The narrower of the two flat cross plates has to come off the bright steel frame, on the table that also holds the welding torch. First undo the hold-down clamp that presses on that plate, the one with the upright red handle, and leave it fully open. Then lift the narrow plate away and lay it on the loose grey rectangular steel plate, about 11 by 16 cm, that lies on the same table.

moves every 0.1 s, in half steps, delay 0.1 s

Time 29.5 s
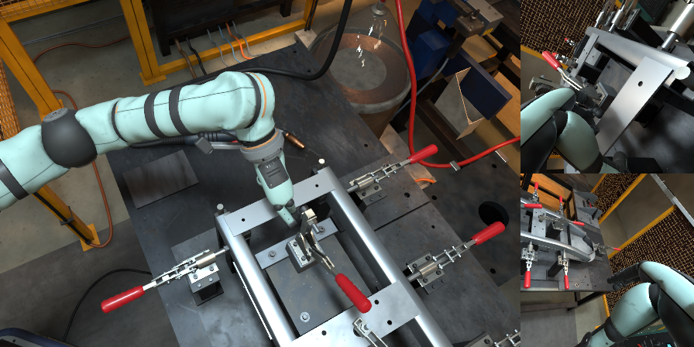C561 R437564216500600500596500470080t513490603i518589604m503589605e375547164 L513647317516598509453500588034t513493592i512429593m505463562e429628334

L498500499
hold
L496500499500500500500
hold
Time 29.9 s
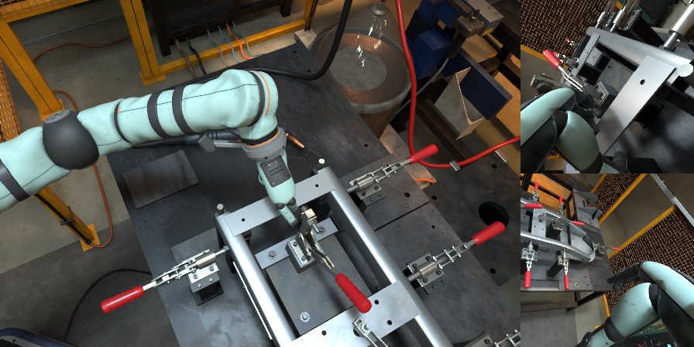C561 R437564216500600500596500470080t513490603i518589604m503589605e375547164 L514646317515598508453500588034t513493592i512429593m505463562e430628333

Lt500497499i500503499
Lt501491498i501509499
L497502497t501488498i501512499
Lt501490499i501508500
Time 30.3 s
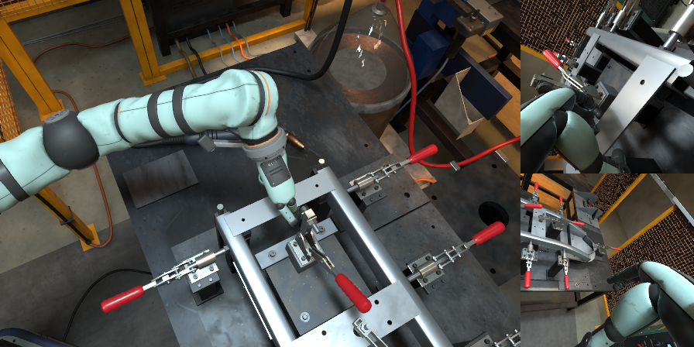C561 R437564216500600500596500470080t513490603i518589604m503589605e375547164 L514647317515598508453500588026t513488591i513434592m505463562e430628333

Lt500499500i500498500
L496500499t500499499i501504498
Lt501494498i502510496m500500497
Lt501489497i503515494
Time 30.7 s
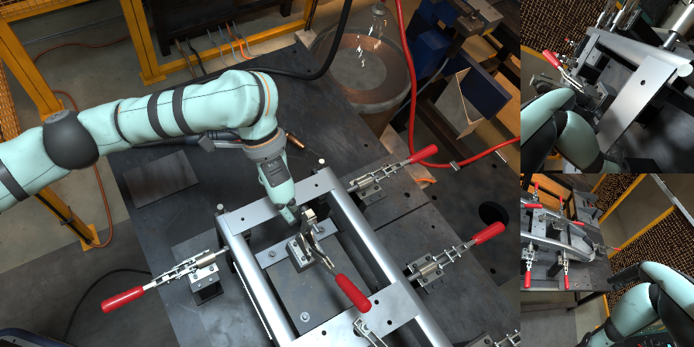C561 R437564216500600500596500470080t513490603i518589604m503589605e375547164 L514647317515598508453500588021t513484590i514437591m505463562e430628333

Li502512495
Lt501488497i502511496m500500497
Lt501489497i501508498
Lt501489497i501508498
